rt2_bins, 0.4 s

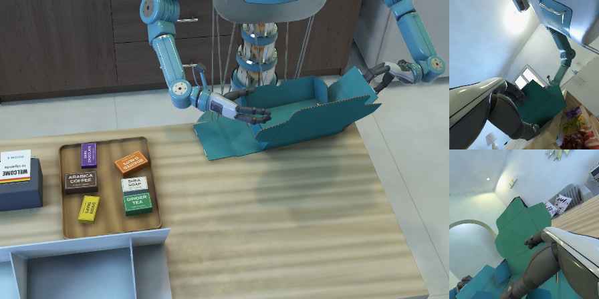R 484 -120 911, -16 98 -9, 98 16 10, 96, tips 15 -12 123, 21 105 125, 4 106 126. L 411 239 862, 22 -82 -53, -13 52 -85, 52, tips 15 -13 125, 21 -80 126, 4 -80 125. Base. Camera 1845 -529 2222, -67 16 -73, 18 98 5

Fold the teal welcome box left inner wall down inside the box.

0 129 127 113 128 128 128 0 128 128 128 128 128 128 128 128 128 128 128 128 128 128 128 115 128 128 128 128 128 128 128 128 128 128 128 128
